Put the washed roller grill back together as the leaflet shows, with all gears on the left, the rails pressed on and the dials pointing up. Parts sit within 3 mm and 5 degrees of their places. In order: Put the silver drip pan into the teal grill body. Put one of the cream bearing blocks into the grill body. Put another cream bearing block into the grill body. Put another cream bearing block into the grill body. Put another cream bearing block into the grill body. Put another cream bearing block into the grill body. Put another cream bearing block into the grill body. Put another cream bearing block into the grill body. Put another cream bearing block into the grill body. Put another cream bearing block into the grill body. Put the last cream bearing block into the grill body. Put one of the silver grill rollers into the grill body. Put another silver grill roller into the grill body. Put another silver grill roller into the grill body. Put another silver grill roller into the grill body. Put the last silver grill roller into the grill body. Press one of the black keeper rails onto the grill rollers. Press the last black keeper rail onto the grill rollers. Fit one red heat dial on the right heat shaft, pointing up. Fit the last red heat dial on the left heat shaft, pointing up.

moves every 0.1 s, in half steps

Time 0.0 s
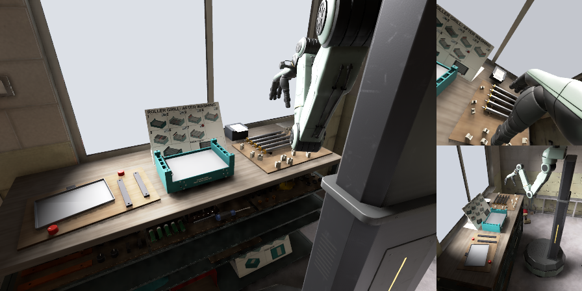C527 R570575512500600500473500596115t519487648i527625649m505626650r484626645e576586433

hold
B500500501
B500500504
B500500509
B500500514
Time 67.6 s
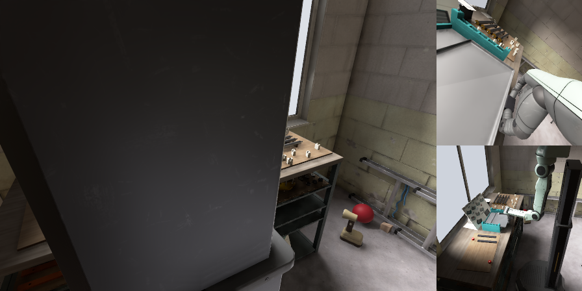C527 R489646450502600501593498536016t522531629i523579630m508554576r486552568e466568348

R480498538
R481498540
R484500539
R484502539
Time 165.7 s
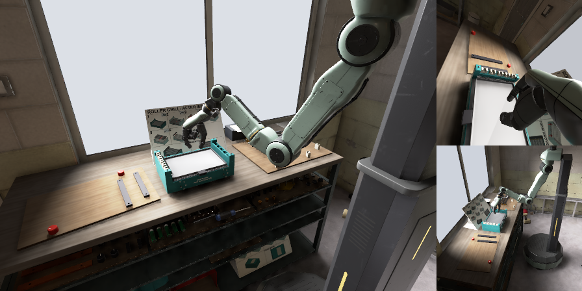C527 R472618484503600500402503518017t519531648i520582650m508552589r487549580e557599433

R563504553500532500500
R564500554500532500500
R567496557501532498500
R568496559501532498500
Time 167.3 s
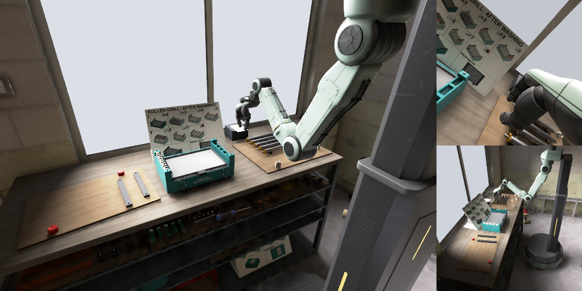C527 R533616538502600497460503591017t519531648i520582650m508552589r487549580e575600442

R580490566503526500500
R579492568503526500500
R579492571501526498500
R579490571501526498500
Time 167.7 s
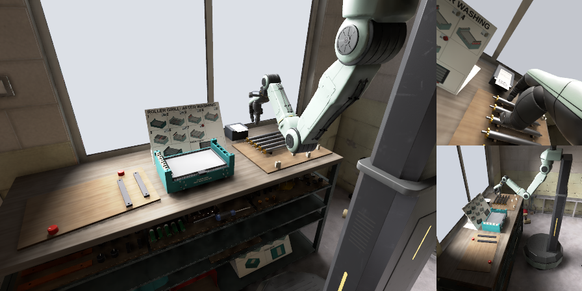C527 R551614554501600497479503598017t519531648i520582650m508552589r487549580e579597451

R578488570503526500500
R576490568503524500500
R573490569501524498500
R572492570501526498500
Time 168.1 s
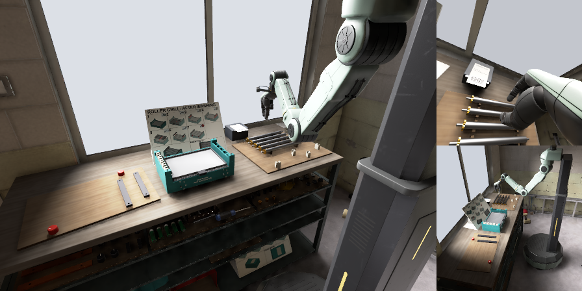C527 R568612570501600497498503600017t519531648i520582650m508552589r487549580e583591461

R571494572503526500500
R575494570503526500500
R579492568504526498500
R577492567504526498500
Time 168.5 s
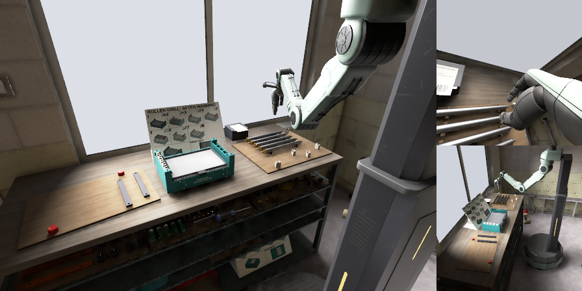C527 R586611586500600498518502598017t519531648i520582650m508552589r487549580e588582472

R575492567503526500500
R575492567503526500500
R575492567503524500500
R565492560503522500500
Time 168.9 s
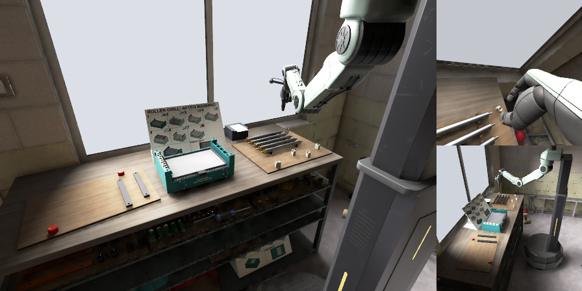C527 R603609601499600498537502593017t519531648i520582650m508552589r487549580e593569484

R554492551502520497500
R550492546502518497500
R542492540503514500500
R536494532503512500500
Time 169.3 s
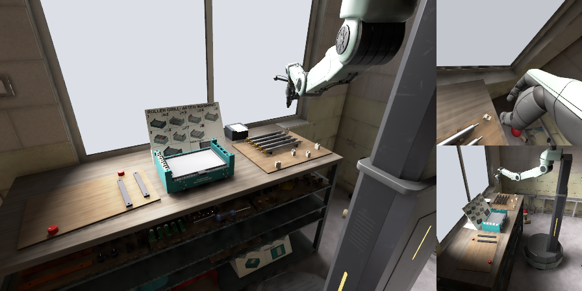C527 R614608610499600498549502587017t519531648i520582650m508552589r487549580e597553494

R519496517
hold
R496500499
hold
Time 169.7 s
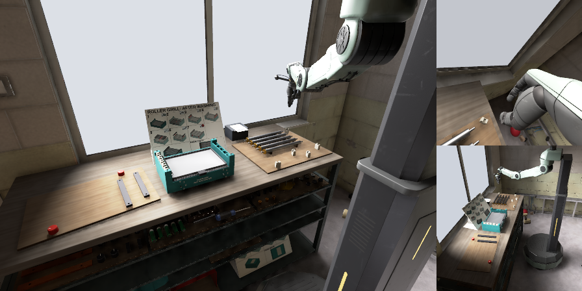C527 R615607611500600499550501586017t519531648i520582650m508552589r487549580e598549496

hold
R499508502e498512499
R500520500e500524500
R500532500e500536500
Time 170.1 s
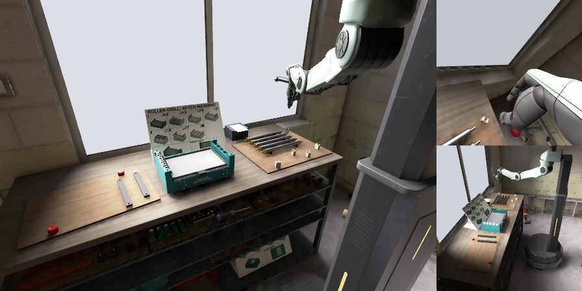C527 R615611611500600499550501587017t519531648i520582650m508552589r487549580e598552496

R499542502e500542500
R500552500e500544500
R500552500e500542500
R500544500e500542500
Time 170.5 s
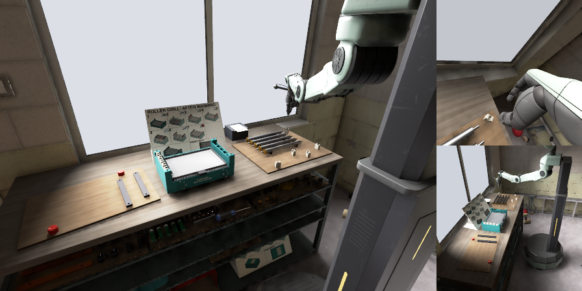C527 R615622612500600499550501587017t519531648i520582650m508552589r487549580e598561496

R500542500e498544499
R500544500e498544499
R500544500e498544499
R500540500e498544499
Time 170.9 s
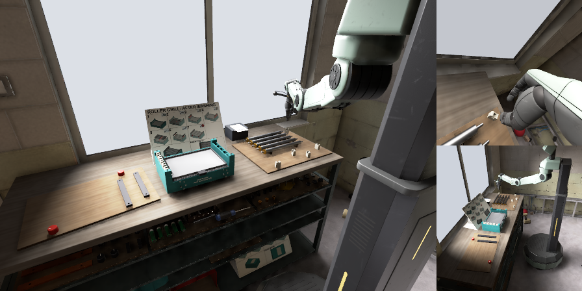C527 R615632612500600499550501587017t519531648i520582650m508552589r487549580e598571496

R500542500e498544499
R498544499e498544499
R500542500e498544499
R500536500e500544500
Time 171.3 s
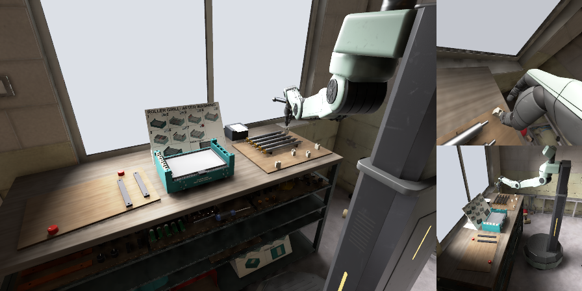C527 R615641612500600499550501587017t519531648i520582650m508552589r487549580e598581496

R500526500e500540500
R500514500
R500502500
hold
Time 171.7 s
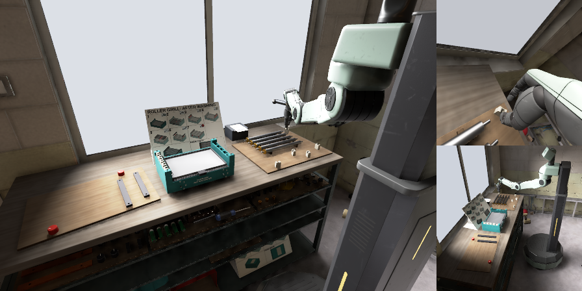C527 R615644612500600499550501587017t519531648i520582650m508552589r487549580e598586496

hold
hold
R500502500
R500508497
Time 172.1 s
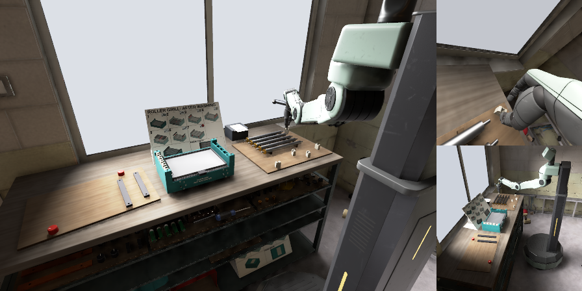C527 R615644611500600499550501587017t519531648i520582650m508552589r487549580e598586496

R500514497
R500520497500498500500
R501526496
R501528496500498500500
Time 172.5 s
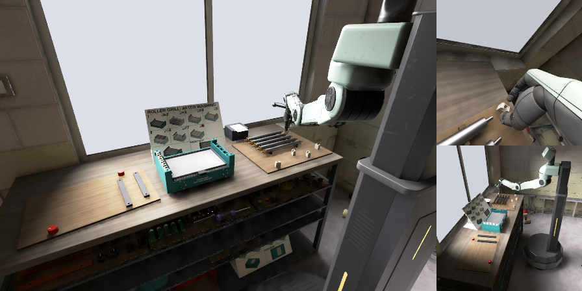C527 R615649611500600499549501587017t519531648i520582650m508552589r487549580e598587495

R501524496
R500518497
R500514500
hold
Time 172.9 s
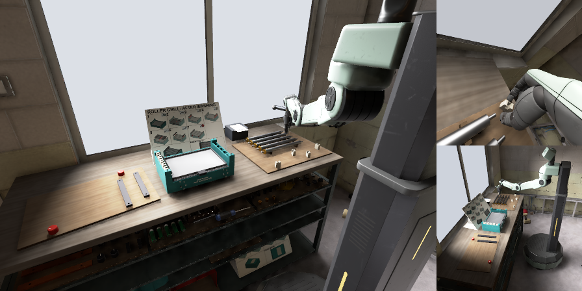C527 R615653610500600499549501587017t519531648i520582650m508552589r487549580e598588495

R500502500
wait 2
R502500501t500501500
R503500502t500504500i500497500
Rt500504500
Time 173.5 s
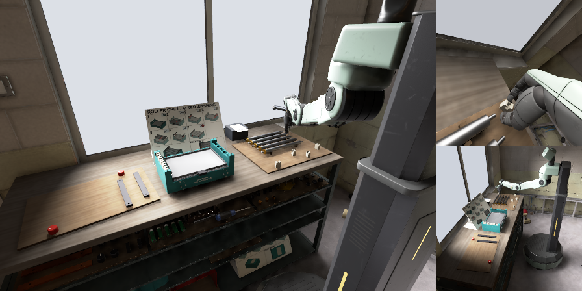C527 R616653611500600499549501587016t519532648i520581650m508552589r487549580e598587495

Rt500504500i500496500
Rt500504500i500496500
hold
Rt500503500i501496500
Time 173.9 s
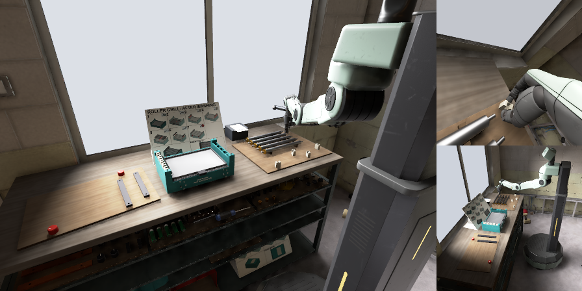C527 R616653611500600499549501587008t520537648i521577650m508552589r487549580e598587495

Rt500503500i501496500
Rt500503500
Rt500504500i500496500
Rt500504500i500496500
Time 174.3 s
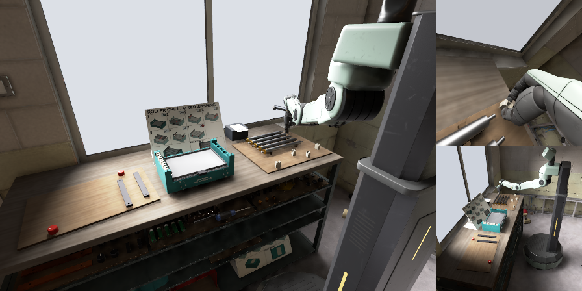C527 R616653611500600499549501587003t520541649i522573650m508552589r487549580e598587495

Rt500501500i500498500
Rt500503499i500498499
Rt501506498i501494498m500500497r500500497
Rt500508497i501492497m500500496r500500496
Rt500508498
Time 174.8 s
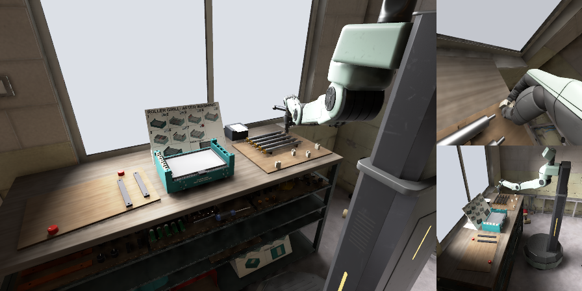C527 R616653611500600499549501587000t520542648i521571650m508553587r487549577e598587495

R499498502m500500496r500500497
R500494500t501508498i501493498m500500496r500500497
R502486501m500500496r500500497
R502484501m500500496r500501497
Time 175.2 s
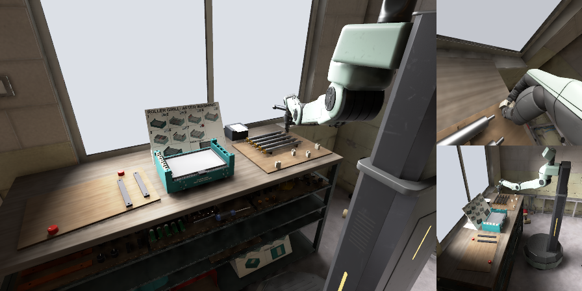C527 R616652611500600499549501587000t519542648i521571650m508553582r487549573e598587495

R500482500
R498486499m500500497r500501497
Rm500500497r500501497
hold
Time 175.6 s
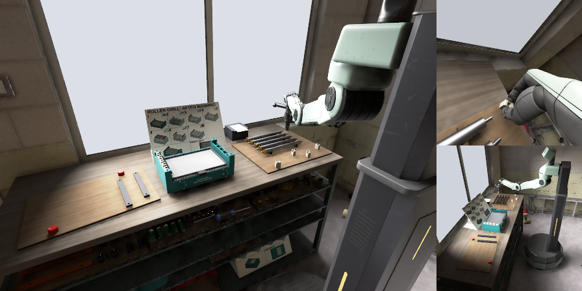C527 R616649611500600499549501587000t519542648i521571650m508553578r487550569e598587495

Rm500501498r500501498
hold
R500498500
R500492500e500492500
R500482500e500482500
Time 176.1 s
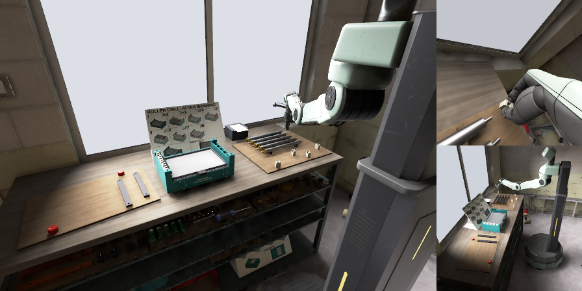C527 R616648611500600499549501587001t519542648i521571650m508554576r487551567e598586495

R500472500e500472500
R500464500e500466500
R500458500e500464500
R500454500e500464500
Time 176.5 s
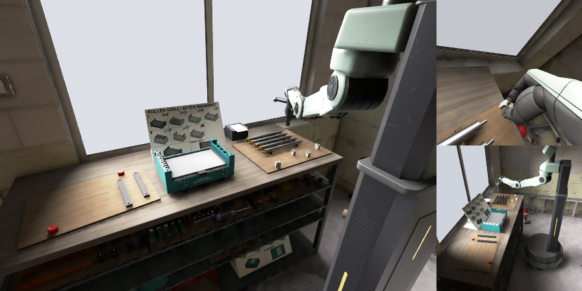C527 R616639611500600499549501587001t519542648i521571650m508554576r487551567e598579495

R500458500e500464500
R500462500e500464500
R500466500e500466500
R500468500e498468499
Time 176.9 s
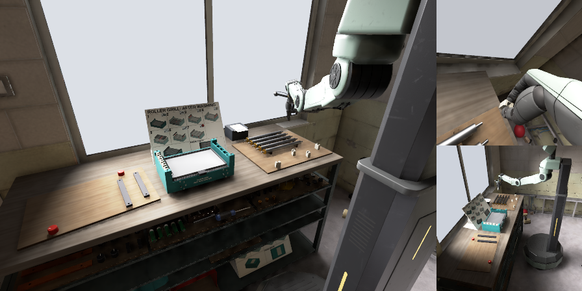C527 R616631611500600499549501587001t519542648i521571650m508554576r487551567e598571495

R500468500e498468499
R500468500e498468499
R498468499e498468499
R498466499e498466499
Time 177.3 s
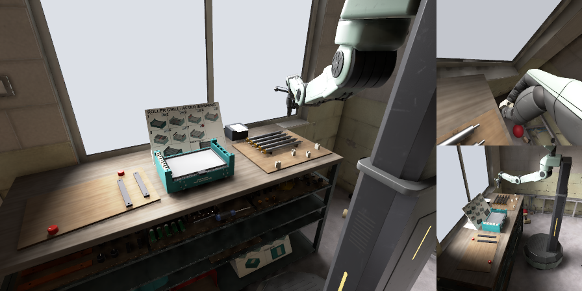C527 R616623611500600499549501587001t519542648i521571650m508554576r487551567e598564495

R500464500e500464500
R500466500e500464500
R500466500e500464500
R500466500e500464500
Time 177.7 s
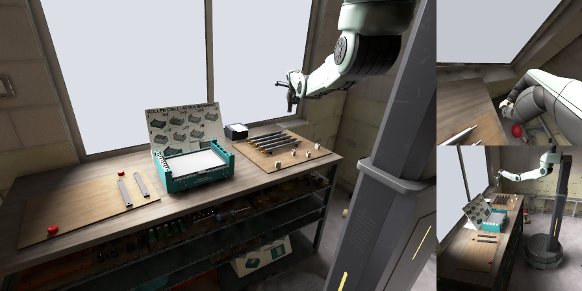C527 R616615611500600499549501587001t519542648i521571650m508554576r487551567e598556495

R500464500e500464500
R500462500e500466500
R500466500e500468500
R501472498e500468500
